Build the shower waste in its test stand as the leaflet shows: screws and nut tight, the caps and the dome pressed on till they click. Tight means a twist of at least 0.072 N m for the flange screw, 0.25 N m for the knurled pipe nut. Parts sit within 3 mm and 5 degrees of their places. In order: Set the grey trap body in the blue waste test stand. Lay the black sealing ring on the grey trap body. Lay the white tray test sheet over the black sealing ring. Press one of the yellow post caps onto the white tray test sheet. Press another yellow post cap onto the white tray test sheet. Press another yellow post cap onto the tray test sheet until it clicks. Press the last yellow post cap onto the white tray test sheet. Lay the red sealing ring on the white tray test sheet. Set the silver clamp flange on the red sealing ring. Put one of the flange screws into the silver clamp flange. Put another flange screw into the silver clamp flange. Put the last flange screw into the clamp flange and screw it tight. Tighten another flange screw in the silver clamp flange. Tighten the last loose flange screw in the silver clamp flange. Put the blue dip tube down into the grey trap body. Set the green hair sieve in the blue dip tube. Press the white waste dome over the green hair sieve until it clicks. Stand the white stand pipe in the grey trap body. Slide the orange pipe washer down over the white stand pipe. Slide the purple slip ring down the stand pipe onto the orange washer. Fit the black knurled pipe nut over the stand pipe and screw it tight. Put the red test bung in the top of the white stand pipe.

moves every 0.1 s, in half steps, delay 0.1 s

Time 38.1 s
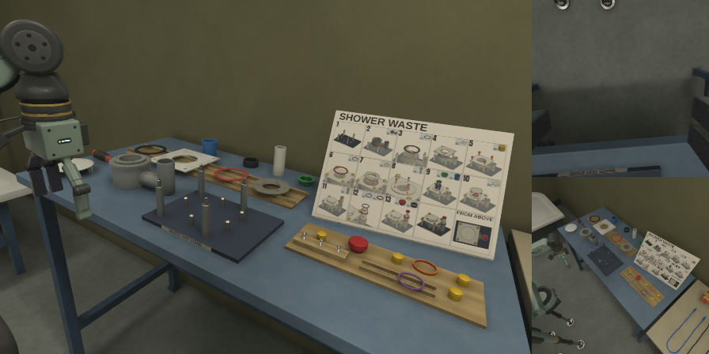C522 R421565368500600500420500560120e354543323

hold
R500502500
Re498496499
Re496492499
Re495488496
R500500500e495488496
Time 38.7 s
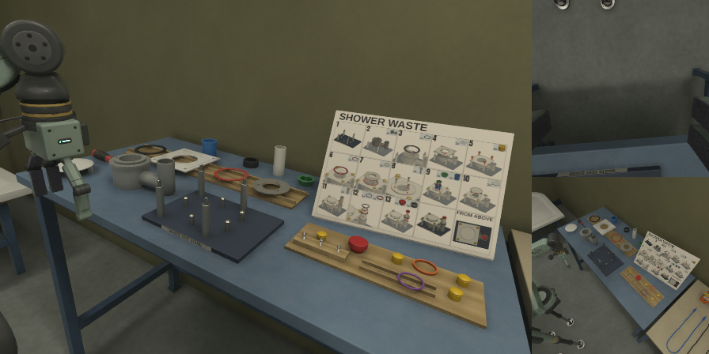C522 R421565368500600500420500560120e353541323

Re497490497
Re498492499
hold
hold
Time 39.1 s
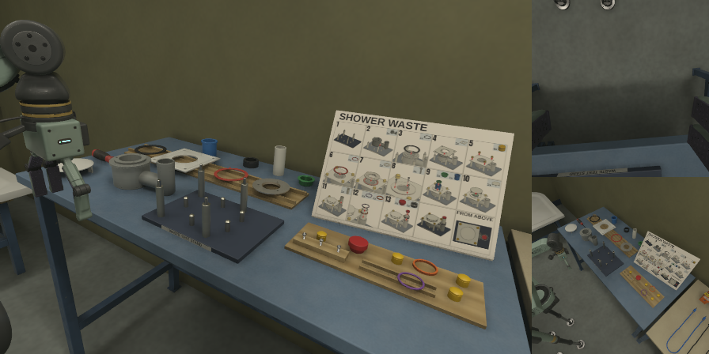C522 R422565368500600500420500560120e353540322

hold
hold
hold
hold
B503504501
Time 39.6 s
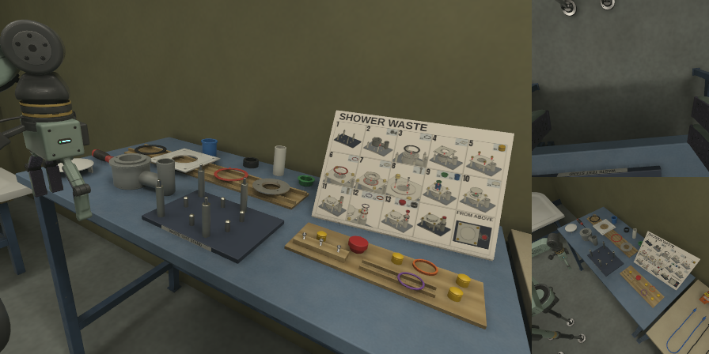C522 R421565368500600500420500560120e353540322

B508509502
B513516503
B518522505
B523527506
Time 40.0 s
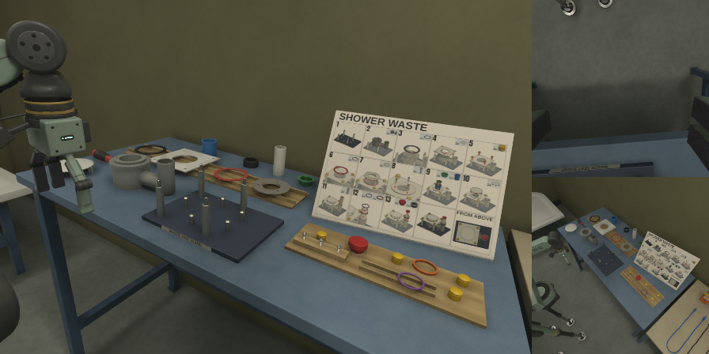C522 R419565374500600500420500560120e351540326

B526531507
B529535508
B532539508
B535542509
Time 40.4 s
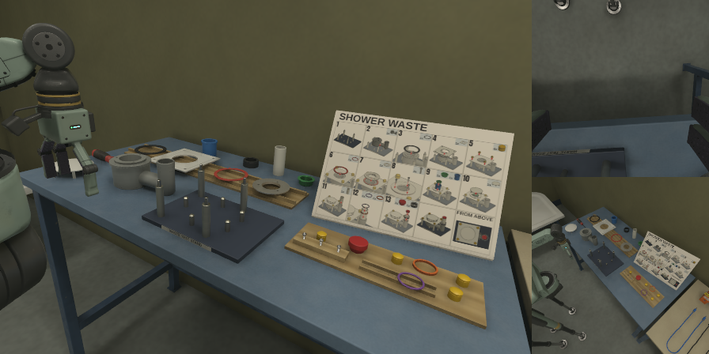C522 R412565394500600500418500558120e344540346

B536544509
B536544510
B537545510
B536543510
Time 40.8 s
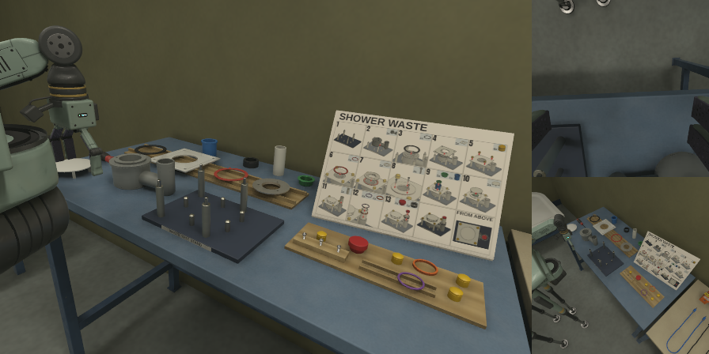C522 R402565417500600500417500556120e336540368

B534541509
B532538508
B530536508
B527532507
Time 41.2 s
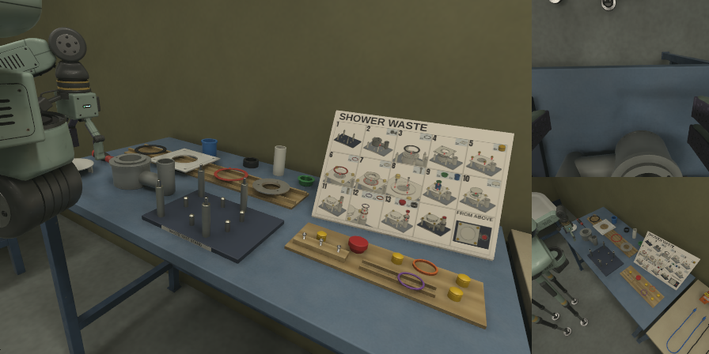C522 R394565436500600500416500554120e330540382

B522527506
B518522505
B513516504
B508510502
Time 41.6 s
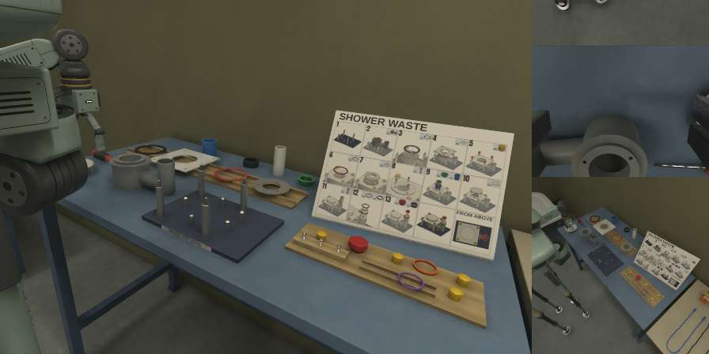C522 R387565449500600500415500552120e324540396

hold
hold
hold
hold
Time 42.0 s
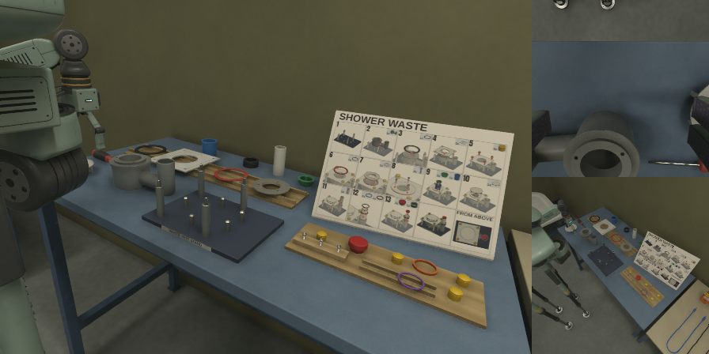C522 R386565451500600500415500552120e322540398

hold
R502488501500488500500e503466486
R506476502500474500460e508428471
R516472508500446500460e518404470
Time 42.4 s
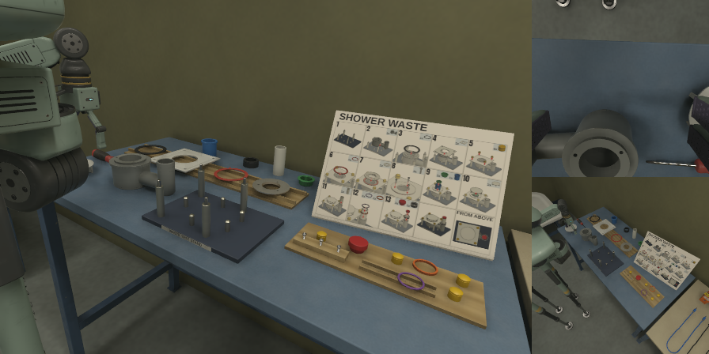C522 R387563451500600500412500547120e322537398

R531476515500422500460e526406485
R536486518500410500460e526430504
R538492519500404500460e520462523
R536500518501404498460e514490534
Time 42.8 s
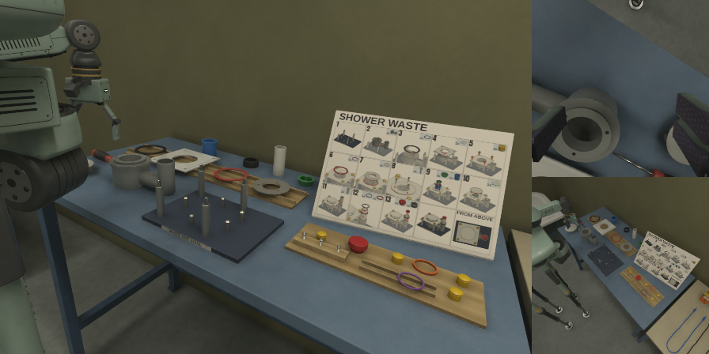C522 R393559454499600499400499494094e327519395

R534504518503404499460e510504539
R530506516502404501467e509506537
R530508516500402500500e511502535
R530508516500402500500e513494530
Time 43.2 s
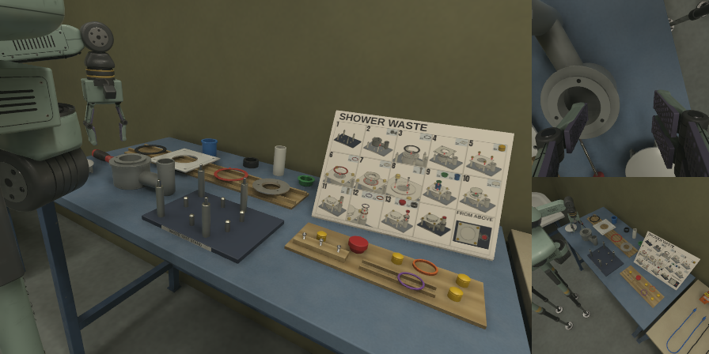C522 R399560458500600500427500431057e330518402

R530508516500404500500e513498532
R528508516502404501500e511508537
R528510516500402500500e512506534
R530512516501402498500e513502530
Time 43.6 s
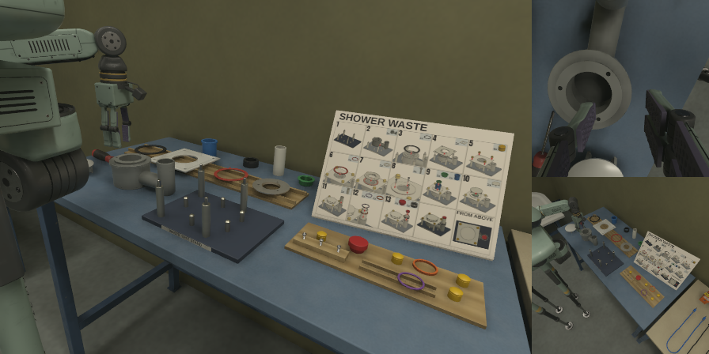C522 R406562461499600500488500401047e333518409

R531512515502404501500e515504532
R531516515502404501500e515500530
R530522516500404500500e516500528
R528530516501408498500e515500524
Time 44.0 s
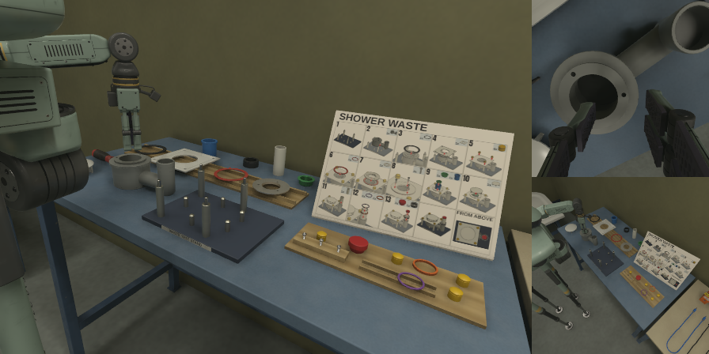C522 R413565465500600500560500420047e337518418

R525534513501414498500e511510525
R515530507500440500500e503522522
R508524503500466500500e499520515
R502516501500484500500e498512506
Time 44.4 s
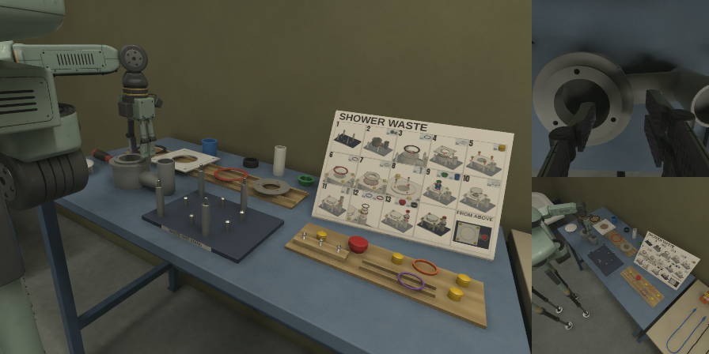C522 R416572466500600499590500455047e338521422

hold
hold
hold
R501506498502502501500
R501516498
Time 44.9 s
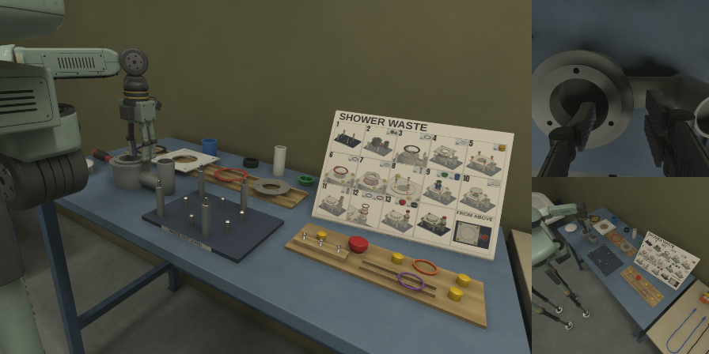C522 R416572466500600500590500457047e338521422

R501528498
R500536500
R500532500
R500522500
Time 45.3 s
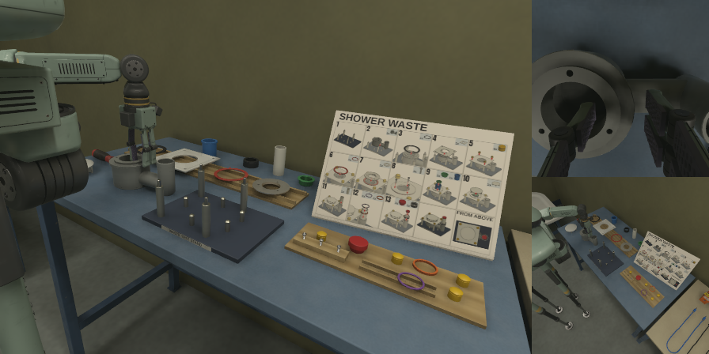C522 R416578466500600500590500457047e338523423

R500510500
hold
hold
R500500500500500500460
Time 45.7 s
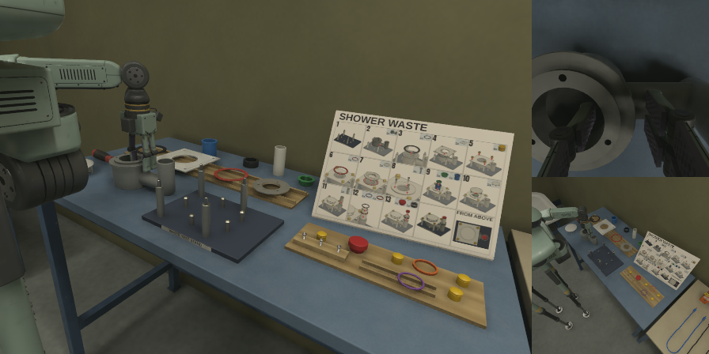C522 R416581466500600500590500457048e337524423

R500500500500500500460
R500500500500500500460
R500500500500500500460
hold
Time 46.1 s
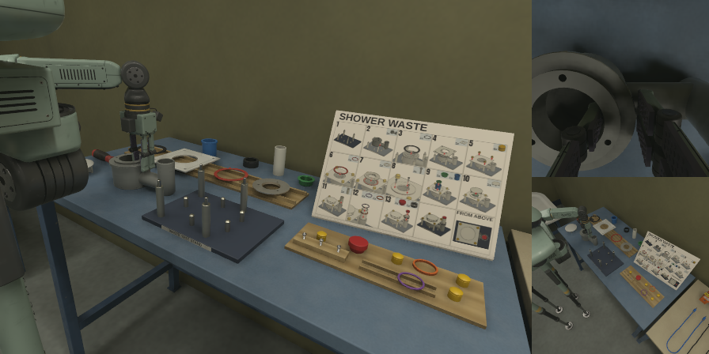C522 R416581466500600500590500457028e337524423

hold
hold
hold
hold
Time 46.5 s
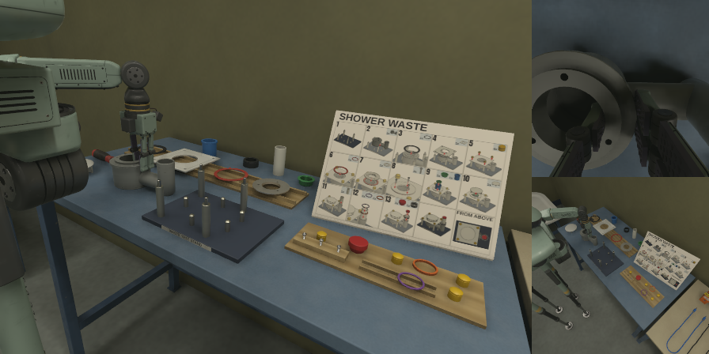C522 R416581466500600500590501457027e337524423

hold
R500484500
R503464497
R517434487
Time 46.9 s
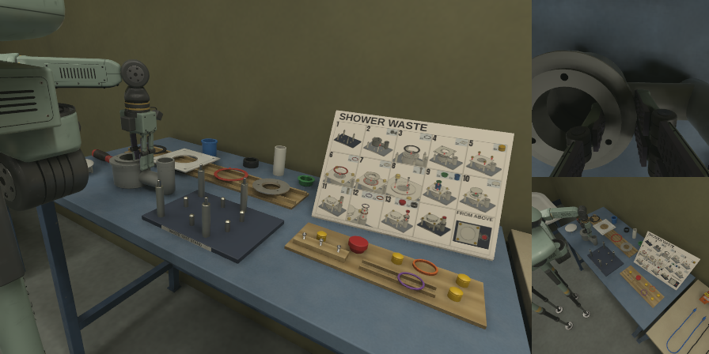C522 R417577466500600500590500457026e338523423

R537414472500502500500
R564412452500504500500e536470531
R587424434500504500500e550482552
R599442425500504500500e564492568
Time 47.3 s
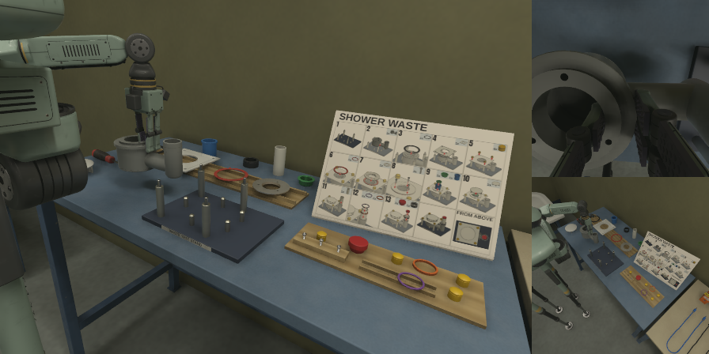C522 R426562459500600501590500455026e342517425

R604454421498504499500e575474561
R607462418498506499500e587464556
R611468415e603474564
R610480416500504500500e615492572
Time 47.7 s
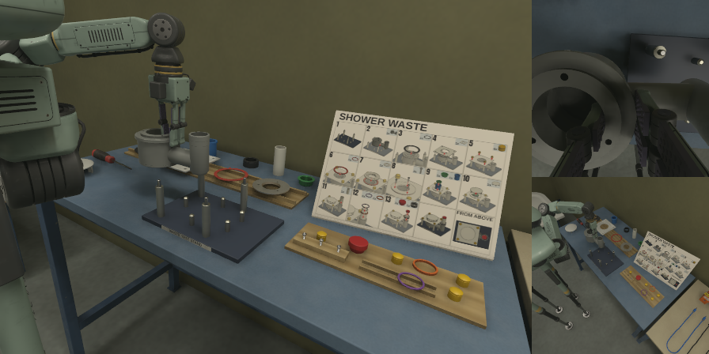C522 R448553442499600501588501453026e357511437

R610492416498506499500e628500570
R607514418e630502558
R596536427501504498500e626520552
R572560448e594530540
